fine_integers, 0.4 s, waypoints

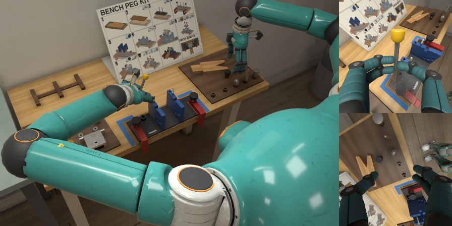R 514 -307 141, -1 -1 -100, -93 38 0, 76, tips 0 -47 146, 12 46 147, -12 46 147. L 550 74 150, 49 -60 -63, -83 -53 -15, 2, tips 0 11 129, 12 -9 130, -12 -9 130. Base. Camera -147 424 934, 54 -37 -75, -53 -85 3
51433,-30732,14077,17496,-26000,19,7610,0,-4734,14583,1152,4587,14658,-1151,4584,14688,54989,7377,14971,22304,-13270,11666,239,0,1053,12906,1151,-922,12974,-1152,-871,13005,0,0,0

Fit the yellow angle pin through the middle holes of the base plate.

51442,-30747,14138,17502,-26011,23,7661,0,-4692,14581,1152,4622,14658,-1151,4581,14685,49251,-2184,14898,23232,-19208,10612,0,0,224,12381,1151,-233,12584,-1152,-131,12619,17,-2,0
